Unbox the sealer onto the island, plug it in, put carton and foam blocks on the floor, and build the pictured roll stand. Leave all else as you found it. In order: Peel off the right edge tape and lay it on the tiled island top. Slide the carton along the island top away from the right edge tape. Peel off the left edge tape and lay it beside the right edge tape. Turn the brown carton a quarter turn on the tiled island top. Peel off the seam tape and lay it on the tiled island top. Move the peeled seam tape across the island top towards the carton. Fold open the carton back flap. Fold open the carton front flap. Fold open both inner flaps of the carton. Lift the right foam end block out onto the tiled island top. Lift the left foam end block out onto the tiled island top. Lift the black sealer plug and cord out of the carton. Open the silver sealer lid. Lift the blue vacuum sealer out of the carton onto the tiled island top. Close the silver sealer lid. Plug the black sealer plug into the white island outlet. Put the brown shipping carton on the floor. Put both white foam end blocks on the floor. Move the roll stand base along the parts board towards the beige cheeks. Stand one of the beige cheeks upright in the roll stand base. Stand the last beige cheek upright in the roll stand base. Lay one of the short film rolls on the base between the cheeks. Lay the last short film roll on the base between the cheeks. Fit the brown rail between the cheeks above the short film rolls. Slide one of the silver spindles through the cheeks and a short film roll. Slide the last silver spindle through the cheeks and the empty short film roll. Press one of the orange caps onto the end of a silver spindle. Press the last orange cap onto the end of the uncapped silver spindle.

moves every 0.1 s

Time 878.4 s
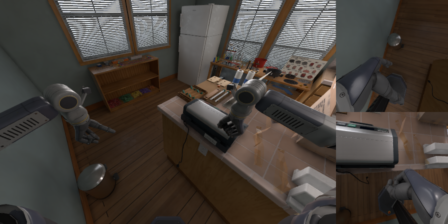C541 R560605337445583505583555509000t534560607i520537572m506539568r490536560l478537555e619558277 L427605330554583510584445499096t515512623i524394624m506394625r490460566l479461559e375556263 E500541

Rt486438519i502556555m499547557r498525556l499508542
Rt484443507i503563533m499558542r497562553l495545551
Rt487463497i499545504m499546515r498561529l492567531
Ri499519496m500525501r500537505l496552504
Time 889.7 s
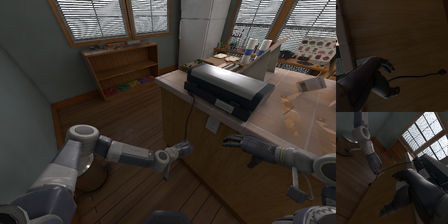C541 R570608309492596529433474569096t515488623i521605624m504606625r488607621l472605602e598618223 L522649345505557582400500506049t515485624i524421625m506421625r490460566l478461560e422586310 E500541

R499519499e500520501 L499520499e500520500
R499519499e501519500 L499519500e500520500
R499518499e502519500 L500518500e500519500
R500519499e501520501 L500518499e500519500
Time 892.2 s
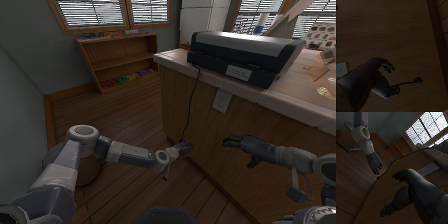C541 R570608309492596529433474569096t515488623i521605624m504606625r488607621l472605602e598618223 L522649345505557582400500506049t515485624i524421625m506421625r490460566l478461560e422586310 E500541

R500520499e500520500 L500520500e500520500
R500519499e501519501 L500519500e500519500
R499518499e502519501 L499518499e500519500
R499519500e501520501 L499519499e500520500
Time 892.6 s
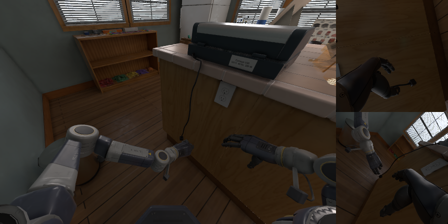C541 R570608309492596529433474569096t515488623i521605624m504606625r488607621l472605602e598617223 L522649345505557582400500506049t515485624i524421625m506421625r490460566l478461560e422584310 E500541

R499519500e501520501 L499520500e500520500
R500515499e505517502 L500516500e500516501
R500508499e507510502 L500508500e500509502
L500501499e500503501
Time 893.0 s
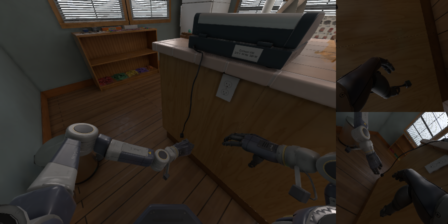C541 R570606309492596529433474569096t515488623i521605624m504606625r488607621l472605602e600617224 L522647345505557582400500506049t515485624i524421625m506421625r490460566l478461560e422584311 E500541

hold
hold
hold
hold
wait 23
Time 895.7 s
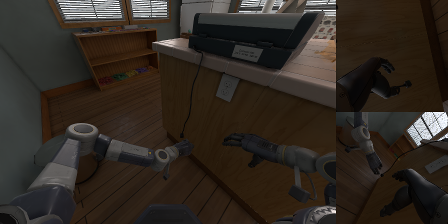C541 R570607309492596529433474569096t515488623i521605624m504606625r488607621l472605602e600617224 L522647345505557582400500506049t515485624i524421625m506421625r490460566l478461560e422584311 E500541

hold
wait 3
L501505508501499500500
L502512517503498499500
L504518524504498498500
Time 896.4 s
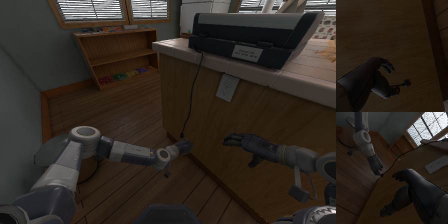C541 R570607309492596529433474569096t515488623i521605624m504606625r488607621l472605602e600617224 L523651350504555583400501504049t515485624i524421625m506421625r490460566l478461560e423587310 E500541

L505521530504497497500
L505523533504497497500
L504523532504497497500e515527490
L502518526503498498500
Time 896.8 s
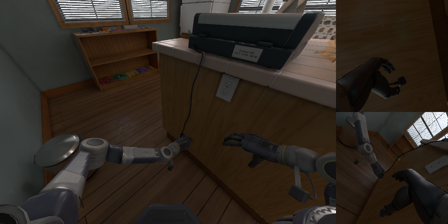C541 R570607309492596529433474569096t515488623i521605624m504606625r488607621l472605602e600617224 L525661364502550587400505500049t515485624i524421625m506421625r490460566l478461560e429599306 E500541

L501513520
L501510519501500500500
L500509518
L500508515
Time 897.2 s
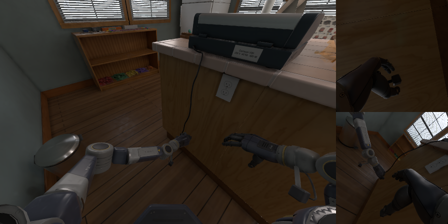C541 R570607309492596529433474569096t515488623i521605624m504606625r488607621l472605602e600617224 L525666373502549587400505499049t515485624i524421625m506421625r490460566l478461560e433604304 E500541

L500506512
L500502506
L499500501
hold
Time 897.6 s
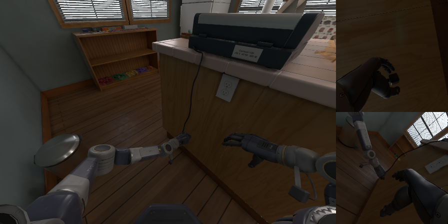C541 R570607309492596529433474569096t515488623i521605624m504606625r488607621l472605602e600617224 L525667375502549587400505500049t515485624i524421625m506421625r490460566l478461560e435606303 E500541

Lt500495500i500504500m500504500
Lt500494500i500505500m500505500
Li500505500m500505500
Lt500496500i500505500m500505500
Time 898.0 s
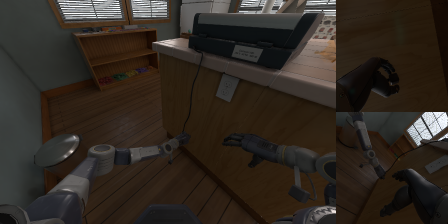C541 R570607309492596529433474569096t515488623i521605624m504606625r488607621l472605602e600617224 L525667375502549587400505500039t515480624i524426625m506426625r490460566l478461560e435606303 E500541

Lt500496500i500505500m500505500
Lt500496500i500505500m500505500
Lt500496500i500505500m500505500
Lt500496500i500505500m500505500
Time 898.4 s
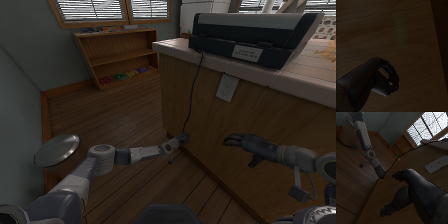C541 R570607309492596529433474569096t515488623i521605624m504606625r488607621l472605602e600617224 L525667375502549587400505500029t515476625i524432625m506432625r490460566l478461560e435606303 E500541

Lt500495500i500505500m500505500
Lt499500500i500505500m500503500
Lt502479494i499509497m500509496r500500499l501500499
Lt505459482i497518493m499518491r500500497l501500497
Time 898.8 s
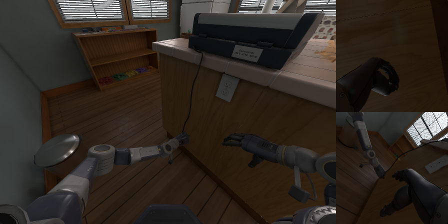C541 R570607309492596529433474569096t515488623i521605624m504606625r488607621l472605602e600617224 L525667375502549587400505500023t515474625i524436625m506436625r490460565l479461559e435606303 E500541

Lt508446467i496525488m499525485
Lt508448468m499525486r500500497l501500497
Lt508448468i496528487m500527485r500500497
Lr500500497l500500498
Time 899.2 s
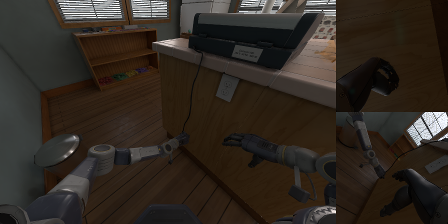C541 R570607309492596529433474569096t515488623i521605624m504606625r488607621l472605602e600617224 L525667375502549587400505500021t516472624i523435625m505436625r490460562l479461556e435606303 E500541

Lr500500497l500500498
hold
Lt506449468m500526486r500499497l500499498
hold
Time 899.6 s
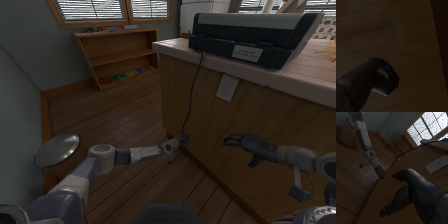C541 R570607309492596529433474569096t515488623i521605624m504606625r488607621l472605602e600617224 L525667375502549587400505500021t516472624i522435625m506436625r491459558l479460553e435606303 E500541

hold
Lr499499499l500499499
hold
hold
Lr500499499l500499499
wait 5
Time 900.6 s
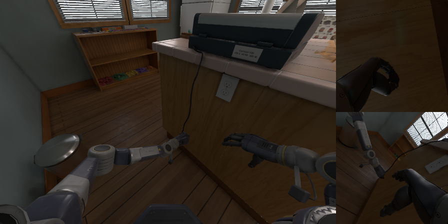C541 R570607309492596529433474569096t515488623i521605624m504606625r488607621l472605602e600617224 L525667375502549587400505500021t516472624i522435625m507436625r490458556l478458551e435606303 E500541

Le501497502
Le503492506
Le504486510
Le506484512
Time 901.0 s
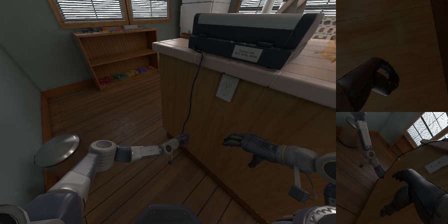C541 R570607309492596529433474569096t515488623i521605624m504606625r488607621l472605602e600617224 L525667376502549587400505500021t516472624i522435625m507436625r490458556l478458551e436602306 E500541

Lt505449468r500499500e508483512
L498492497e502481511
L494481494e491479509
L489469490500501500500e479473508
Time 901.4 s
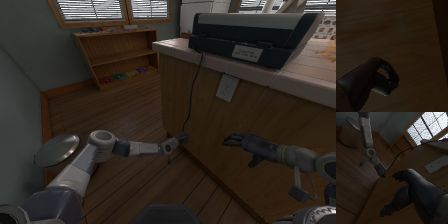C541 R570607309492596529433474569096t515488623i521605624m504606625r488607621l472605602e600617224 L524662373502549587400505500021t515471624i522435625m507436625r490457556l478458551e436594310 E500541

L486458486500503500500e474463509
L487453482499508501500
L493453479499516502500
L499457479498522502500
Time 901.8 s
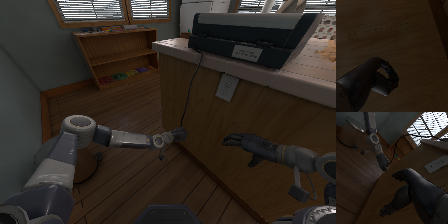C541 R570607309492596529433474569096t515488623i521605624m504606625r488607621l472605602e600617224 L520642365517550585402503518021t515471624i522435625m507436625r490457556l478458551e423577313 E500541

L503463481498525502500
L505466482498525503500t508447467i497530487m497529485
L506466483498525503500
L509462484499525503500e489502494
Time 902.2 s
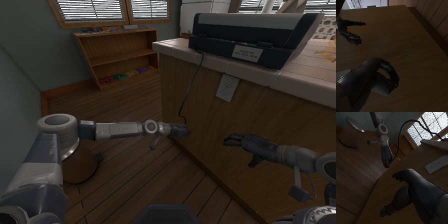C541 R570607309492596529433474569096t515488623i521605624m504606625r488607621l472605602e600617224 L524627357544554571415500553021t516472624i524436625m507436626r490457556l478458551e412571309 E500541

L512458485499524502500t508446466i495531486m497530484
L514457487498520502500
L516458490498515502500
L518459493499509501500
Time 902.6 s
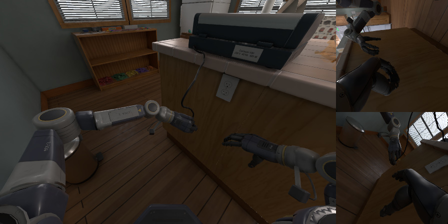C541 R570607309492596529433474569096t515488623i521605624m504606625r488607621l472605602e600617224 L530611351559557557431499573021t516472624i525436626m507436626r490457556l478458551e415566311 E500541

L520460495500504500500
L520460497500502500500
L520461498
L521461498
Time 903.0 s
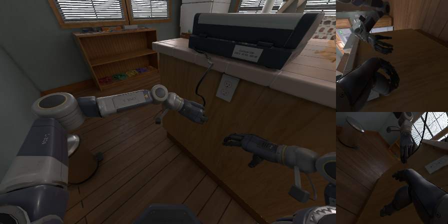C541 R570607309492596529433474569096t515488623i521605624m504606625r488607621l472605602e600617224 L540591350561558554435499576021t516472624i525436626m507436626r490457556l478458551e422555313 E500541

L521461498
L520461498
L520461498
L518465498
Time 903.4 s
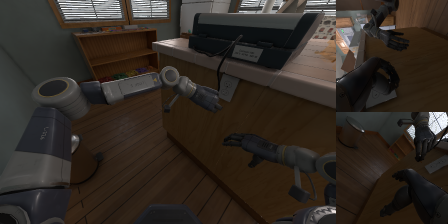C541 R570607309492596529433474569096t515488623i521605624m504606625r488607621l472605602e600617224 L548576349561558554435499576021t516472624i525436626m507436626r490457556l478458551e430544314 E500541

L514472498
L508482499
L503492499
hold
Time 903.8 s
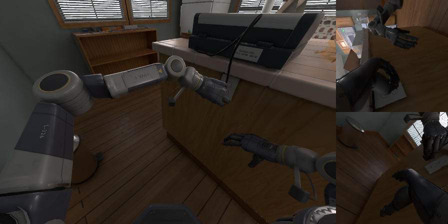C541 R570607309492596529433474569096t515488623i521605624m504606625r488607621l472605602e600617224 L553568349561558554435499576021t516472624i525436626m507436626r490457556l478458551e435539314 E500541

hold
hold
hold
hold
L499499499
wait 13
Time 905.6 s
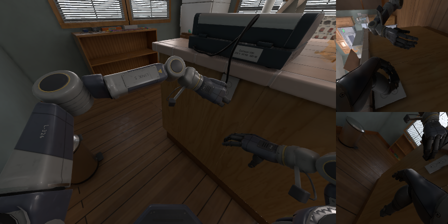C541 R570607309492596529433474569096t515488623i521605624m504606625r488607621l472605602e600617224 L553568349562558554435499576021t516472624i525436626m507436626r490457556l478458551e435539314 E500541

L502498505498501502500
L505497511496501504500
L508498513495501505500
L509497514495502506500
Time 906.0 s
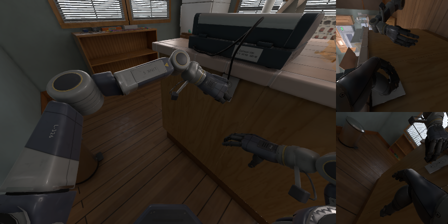C541 R570607309492596529433474569096t515488623i521605624m504606625r488607621l472605602e600617224 L555568353559563550436500577021t516472624i525436626m507436626r490457556l478458551e442539315 E500541

L509497511
L507498507499500501500
L503499504
hold
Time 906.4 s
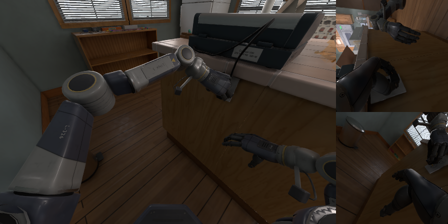C541 R570607309492596529433474569096t515488623i521605624m504606625r488607621l472605602e600617224 L558567357558567547437500577021t516472624i525436626m507436626r490457556l478458551e450540315 E500541

hold
hold
hold
hold
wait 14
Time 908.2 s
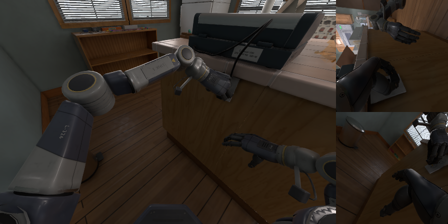C541 R570607309492596529433474569096t515488623i521605624m504606625r488607621l472605602e600617224 L558567357558567547436500577021t516472624i525436626m507436626r490457556l478458551e450540315 E500541

L500500500501501498500
L501500502503501496500
L502500503502501496500
L503499502
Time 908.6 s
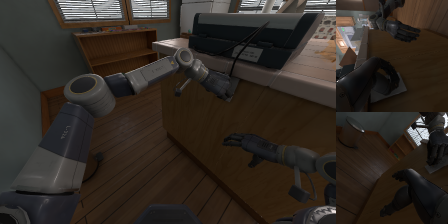C541 R570607309492596529433474569096t515488623i521605624m504606625r488607621l472605602e600617224 L559568358561563548438501578021t516472624i525436626m507436626r490457556l478458551e449542316 E500541

L504499501
L503499502
L502499502
L503499502
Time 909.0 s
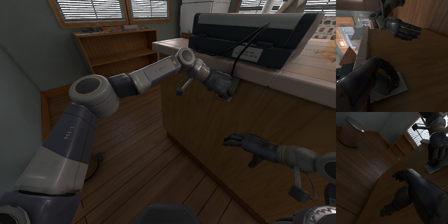C541 R570607309492596529433474569096t515488623i521605624m504606625r488607621l472605602e600617224 L561567359561563548438501578021t516472624i525436626m507436626r490457556l478458551e451543316 E500541

hold
hold
L499499500
hold
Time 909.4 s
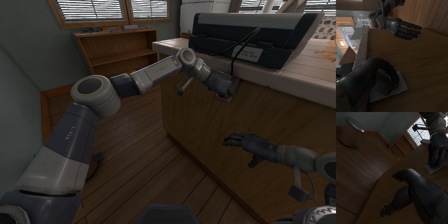C541 R570607309492596529433474569096t515488623i521605624m504606625r488607621l472605602e600617224 L562567360561563548438501578021t516472624i525436626m507436626r490457556l478458551e452543316 E500541

hold
L502499501
L504499503
L505500504
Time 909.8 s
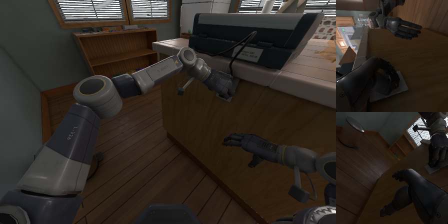C541 R570607309493596529433474569096t515488623i521605624m504606625r488607621l472605602e600617224 L563567360561563548438501578021t518472624i525436626m507437626r490457556l478458551e454543316 E500541

L506500506
L506500506
hold
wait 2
L507500506
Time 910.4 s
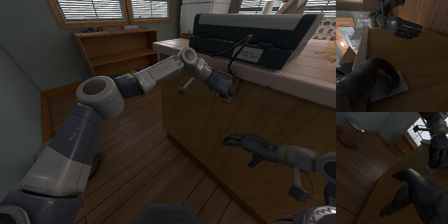C541 R571606310493596529433474569096t515488623i521605624m504606625r488607621l472605602e601617224 L563567361562563547438501579021t518472624i526436626m508437626r490457556l479458550e456544316 E500541

L508500507
L509500508501499500500
L509500509
L509500509
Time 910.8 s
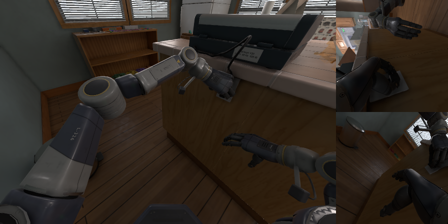C541 R571606310493596529433474569096t515488623i521605624m504606625r488607621l472605602e601617224 L564567361562563547439501579021t519472624i526436626m508437625r490457556l479458550e458544316 E500541

L510501509
L510501509
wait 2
L511501510
hold
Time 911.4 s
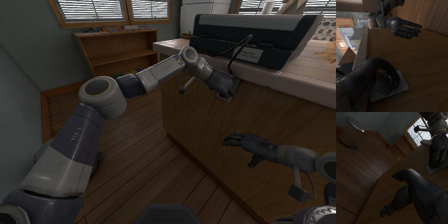C541 R571606310493595529433474569096t515488623i521605624m504606625r488607621l472605602e601617225 L564567361562563547439500579021t519472624i526436626m508437625r490457556l479458550e458544316 E500541

hold
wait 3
L503501501500500500500
L504502502500499500500
L506502504499498500500
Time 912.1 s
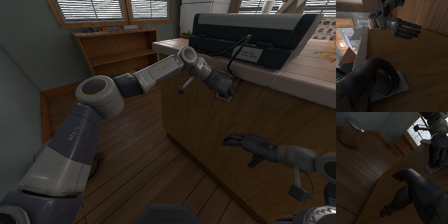C541 R571607310493596529433474569096t515488623i521605624m504606625r488607621l472605602e600617224 L563567360562563547439500579021t519472624i525436626m507437625r490457556l479458550e456543316 E500541

L504502502
L501502500t505446468i494530486
L501502499500499500500t502456479i495521492m498519490r500501502l500501501
Lt499487496i498501498m499500497r500502506l500501503
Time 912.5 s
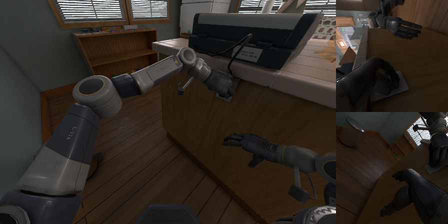C541 R570607309492596529433474569096t515488623i521605624m504606625r488607621l472605602e600617224 L562567360561562549438501578021t517473624i523436626m508436625r490458557l478459551e454543316 E500541

Lt498510500i500487500m500486500r500502505l501502507
Lt498514500i500485500m499484500r500501507l500502505
Lt498516500i501486500m499486501r500501505l500501504
Lt499508500i500495500m499494500r500501503l500501504
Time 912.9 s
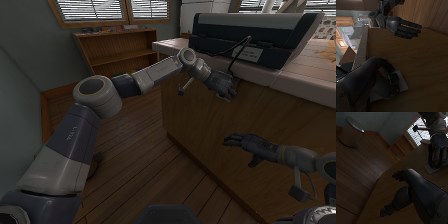C541 R570607309492596529433474569096t515488623i521605624m504606625r488607621l472605602e600617224 L562567360561562548438501578051t515486624i524419625m506421625r490460565l479461557e454543316 E500541

Lt500502500m499497500l500500504
Lt500499500i500502500l500500504
Ll500499504
Lm500499501
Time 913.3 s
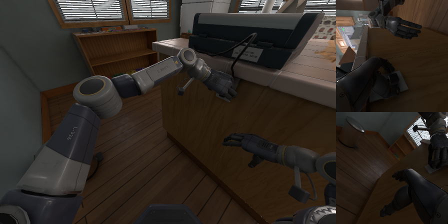C541 R570607309492596529433474569096t515488623i521605624m504606625r488607621l472605602e600617224 L562568360561562548438501578051t515486624i524421626m506420625r490460566l479461562e454543316 E500541

hold
hold
hold
L500499499l499500500
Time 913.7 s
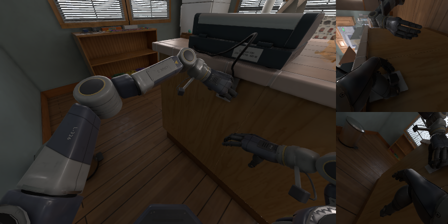C541 R570607309492596529433474569096t515488623i521605624m504606625r488607621l472605602e600617224 L562568360561562548438501578051t515486624i524421626m506420625r490460566l479461562e454544316 E500541

L496500495m500500501
L491500491l499500499
L485501487m500501500l500500499
L480501483m500501499l500500498
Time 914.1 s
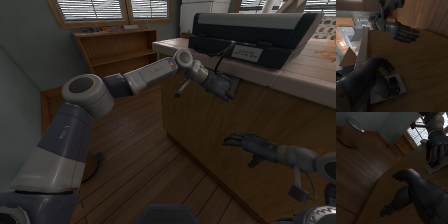C541 R570607309492596529433474569096t515488623i521605624m504606625r488607621l472605602e600617224 L559568357561563548438501578051t515486624i524421626m506420626r490460566l478461561e447542316 E500541

L478501480
L476500478l501500499
L472499475
L469498473
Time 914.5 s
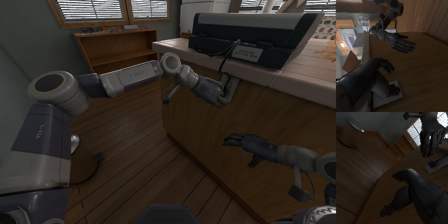C541 R570607309492596529433474569096t515488623i521605624m504606625r488607621l472605602e600617224 L548569347561563549437500578050t515486624i524421625m506421625r490460566l479461560e432539313 E500541

L473497476
L481498482
L490498491
L497499497
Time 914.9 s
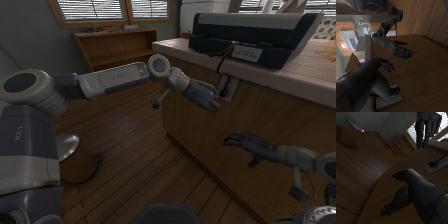C541 R570607309492596529433474569096t515488623i521605624m504606625r488607621l472605602e600617224 L539568340561562549437501578050t515486624i524421626m506421625r490460566l479461560e422537310 E500541

hold
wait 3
L499499500
hold
L500499500
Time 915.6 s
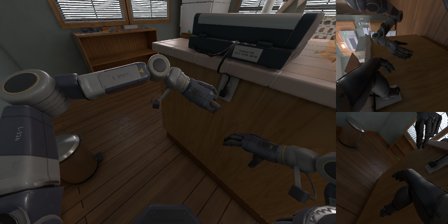C541 R570607309492596529433474569096t515488623i521605624m504606625r488607621l472605602e600617224 L539568340561563548438501578050t515486624i524421625m506421625r490460566l479461560e422537310 E500541

hold
hold
hold
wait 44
Le499516505
